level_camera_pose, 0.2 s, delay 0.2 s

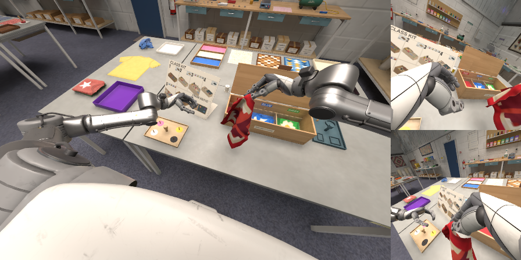R 212 344 409, -71 71 0, 0 0 100, 0, tips 17 44 135, 21 57 136, 7 49 135, -12 52 131. L -9 496 494, 82 53 -22, -26 0 -97, 35, tips 14 -25 134, 25 -77 135, 7 -76 135, -11 -77 132. Base. Head 20 54. Camera 741, 0 82 58, 100 0 0
R553586352429571500500500600000t500500500i500500500m500500500r500500500 L498624373582553478474500403035t500500500i500500500m500500500r500500500 B500500500 E500500

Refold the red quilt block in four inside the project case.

Rt503526489i499482492m499495497 L507625363587550495489509401033i500502500m500501500r500501500
